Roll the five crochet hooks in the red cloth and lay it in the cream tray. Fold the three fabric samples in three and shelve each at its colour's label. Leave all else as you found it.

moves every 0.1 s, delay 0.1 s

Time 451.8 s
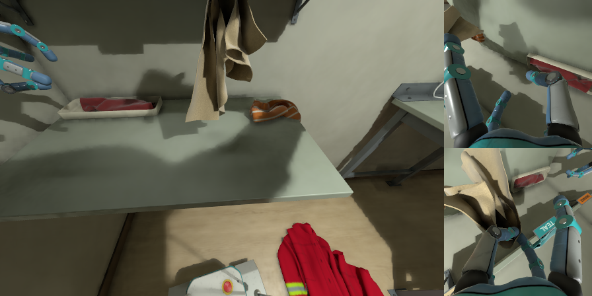C544 R498489328441558556457419540000t500493621i575500622m500504619r425500622e593493308 L414519326551564557458577452040t500527623i596500608m500474623r404500609e374509227 E485545

R500479499e500482498 L500478499e500478499
R501477499e500481499 L501477499e500478500
R501477499e500481499 L501477499e500479500
R500477499e499481499 L500477499e500479500
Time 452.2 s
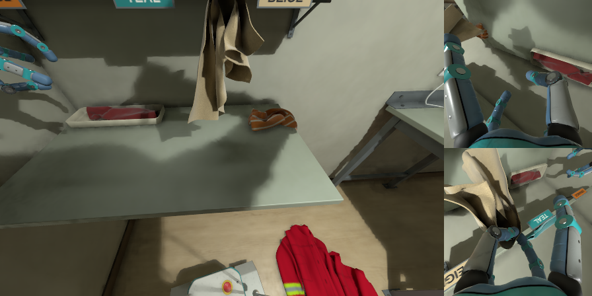C544 R498490329441558556457419540000t500493621i575500622m500504619r425500622e592494307 L414520326551564557458577452040t500527623i596500608m500474623r404500609e374508227 E485545

R500478499e499481499 L500478499e500478500
R500478499e500480499 L500478499e499478500
R500479499e500481499 L500479499e500479500
R500477499e499481499 L500478499e500479500
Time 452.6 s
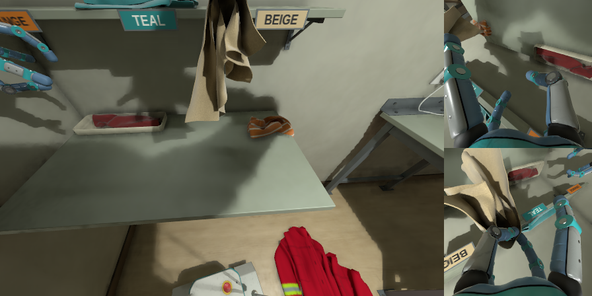C544 R498490329441559556457419540000t500493621i575500622m500504619r425500622e592494307 L414520326551564557458577452040t500527623i596500608m500474623r404500609e374508227 E485545

R500477499e499481499 L500477499e500478500
R501476499e499480500 L500476499e499477500
R501478499e500481499 L501478499e500479500
R500478499e499481499 L501478499e500479500
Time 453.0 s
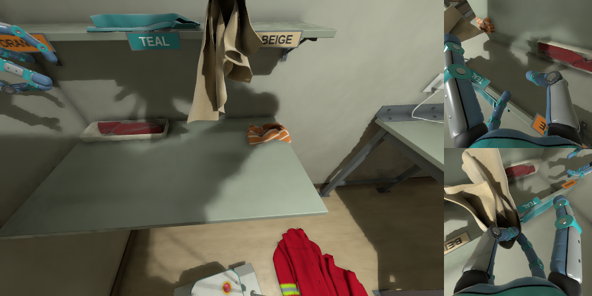C544 R498490329441559556457419540000t500493621i575500622m500504619r425500622e592495306 L413520326551564557458577451040t500527623i596500608m500474623r404500609e374508227 E485545

R500478499e499481499 L500477499e500479500
R500477499e499480500 L500476499e499478501
R500478499e499482499 L500478499e500479500
R500478499e499482499 L500478500e500479500
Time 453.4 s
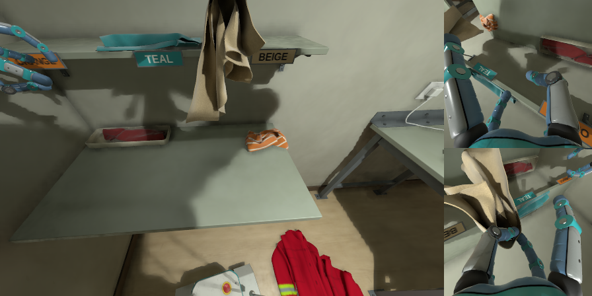C544 R498490329441558556457419540000t500493621i575500622m500504619r425500622e592496306 L414520326551564557458577452040t500527623i596500608m500474623r404500609e374508227 E485545

R501479499e499482498 L500479500e500479500
R501482499e500484497 L501482499e500480499
R500485499e500488497 L500486499e500484499
R500490499e499494498 L500491499e500490499
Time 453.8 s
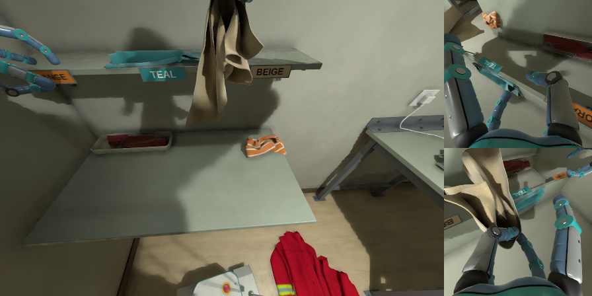C544 R498492329441559556457419540000t500493621i575500622m500504619r425500622e591498305 L414521326551564558458577452040t500527623i596500608m500474623r404500609e374508227 E485545

hold
L500497499
hold
hold
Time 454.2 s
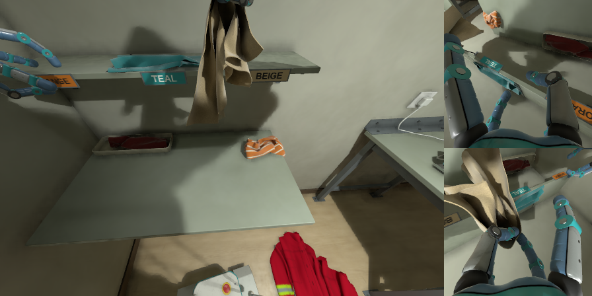C544 R498492329441559556457419540000t500493621i575500622m500504619r425500622e591498305 L414522326551564557458577452040t500527623i596500608m500474623r404500609e374507226 E485545

hold
hold
hold
hold
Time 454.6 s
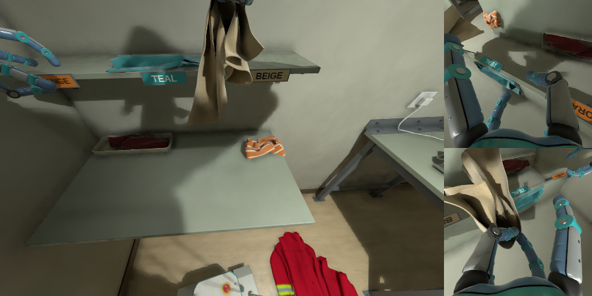C544 R498492329441559556457419540000t500493621i575500622m500504619r425500622e591498305 L414522326551564557458577452040t500527623i596500608m500474623r404500609e374507227 E485545

hold
hold
hold
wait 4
R500495499 L505499498502503500500
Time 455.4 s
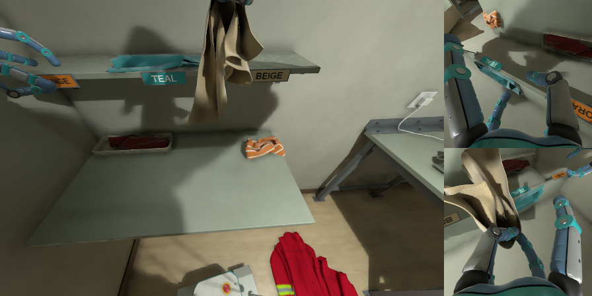C544 R498492329441559556457419540000t500493621i575500622m500504619r425500622e591498305 L414522326551564557458577452040t500527623i596500608m500474623r404500609e374507227 E485545

R500492498 L509499497505507499500
R500489498 L513499496509511497500
R500487498 L516499495511512496500
R499485499 L519500495513513496500
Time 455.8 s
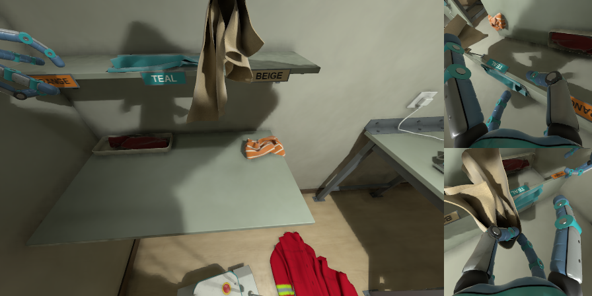C544 R498490328441559556457419540000t500493621i575500622m500504619r425500622e590496306 L417522325558559557455581461040t500527623i596500608m500474623r404500609e375509226 E485545

R500485499 L521500495514513496500
R501485500 L521499495514512496500
R501486500 L519499494514511496500
R501486499 L519499494515510495500
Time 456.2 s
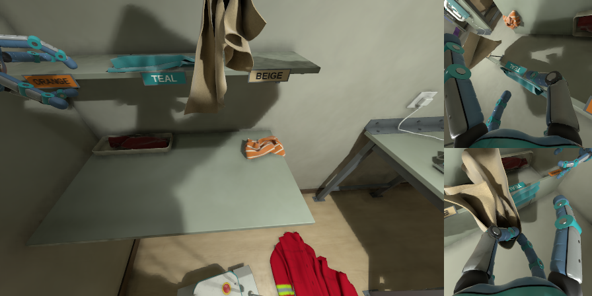C544 R498484328441558556457419540000t500493621i575500622m500504619r425500622e589493308 L426522323571544555455589487040t500527623i596500608m500474623r404500609e380516224 E485545

R501486499 L519499495516509495500
R501486499 L519499495516509495500
R501485499 L520499495516508495500
R500485500 L520499495517507495500
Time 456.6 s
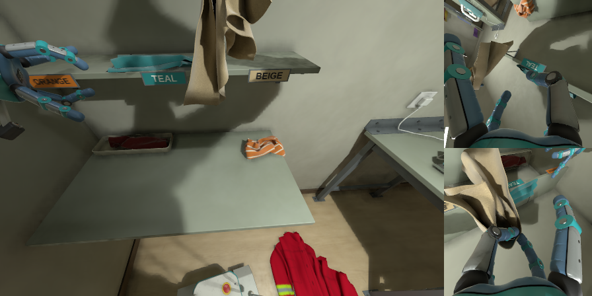C544 R498479329441558556457419540000t500493621i575500622m500504619r425500622e587489310 L435522321582526552462591514040t500527623i596500608m500474623r404500609e387523223 E485545

R500485500 L519499495517506495500
R500486499 L519500495517505495500
R501486498 L520501495517505495500
R501486499 L519500496518504495500
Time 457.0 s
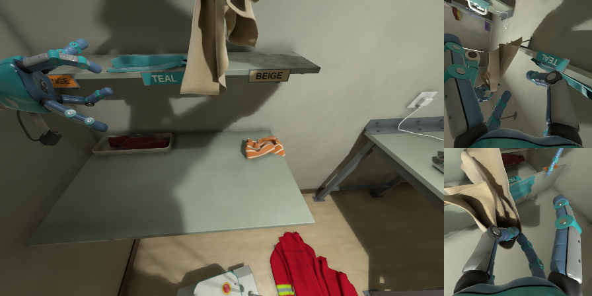C544 R498473329441559556457419540000t500493621i575500622m500504619r425500622e586485311 L443522319587507548471587540040t500527623i596500608m500474623r404500609e397530222 E485545

R500486500 L519500496518503494500
R500486499 L519501496518502494500
R500486499 L519500496518501494500
R500485499 L520500495518500494500
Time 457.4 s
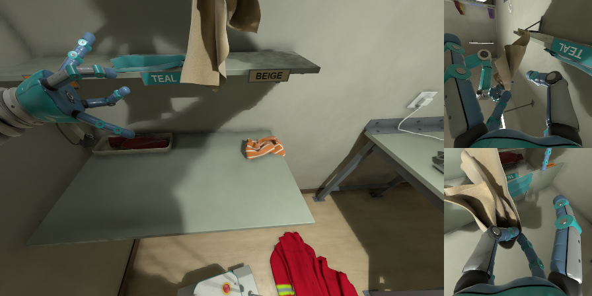C544 R498468329441559556457419540000t500493621i575500622m500504619r425500622e584482313 L451523318589487543481575563040t500527623i596500608m500474623r404500609e409535223 E485545

R500485499 L520499495517499494500
R500486499 L519500496517498493500
R500487499 L519500496517498493500
R500489499 L516499496513498495500
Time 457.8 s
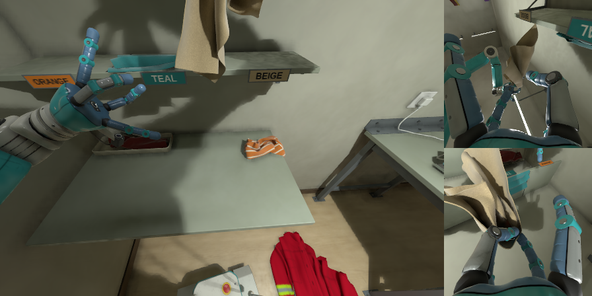C544 R498462329441558556457419540000t500493621i575500622m500504619r425500622e583477314 L460523316587467538486557581040t500527623i596500608m500474623r404500609e421538224 E485545

R500491499 L511499496509498496500
L505499497505499498500
hold
R500498499
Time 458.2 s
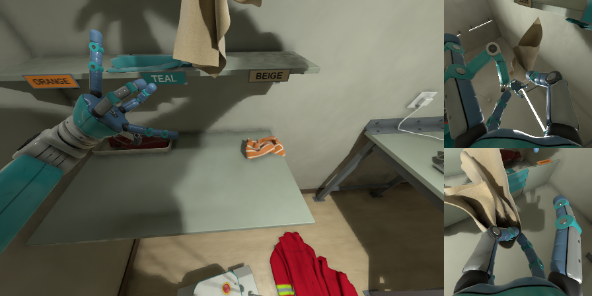C544 R498460329441559556457419540000t500493621i575500622m500504619r425500622e582475315 L465523315583457534487545588040t500527623i596500608m500474623r404500609e428538225 E485545

L500498500500500500500
hold
hold
hold
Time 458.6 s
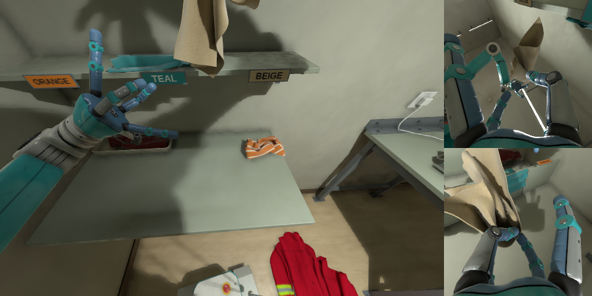C544 R498460329441558556457419540000t500492621i575500622m500504619r425500622e582475315 L465523315583457534487545588040t500527623i596500608m500474623r404500609e428538225 E485545

hold
hold
hold
hold
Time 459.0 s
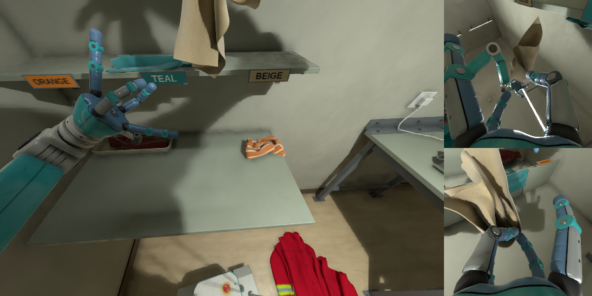C544 R498459329441559556457419540000t500492621i575500622m500504619r425500622e582475315 L465523315583457534487545588040t500527623i596500608m500474623r404500609e428538225 E485545

hold
hold
hold
hold
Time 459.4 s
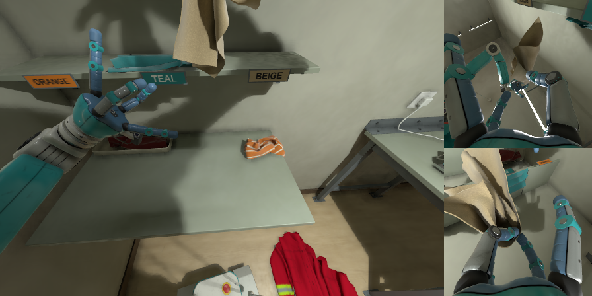C544 R498459329441558556457419540000t500492621i575500622m500504619r425500622e582475315 L465523315583457534487545588040t500527623i596500608m500474623r404500609e428538225 E485545

hold
L503497496500497501500
L507494493500494503500t500499500m500501500
L511491489500490503500
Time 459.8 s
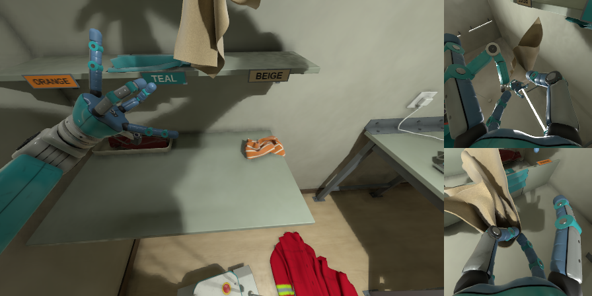C544 R498460329441559556457419540000t500492621i575500622m500504619r425500622e582475315 L465523315583457536485545588040t500527623i596500608m500474623r404500609e428539224 E485545

L514489488500487503500t500499500
L516488490501485503500t500496499i499500501m500506498
L517488492502485502500t500499500i500500501m500501500e522504474
L517488495502487500500t500496499i499500501m500506498
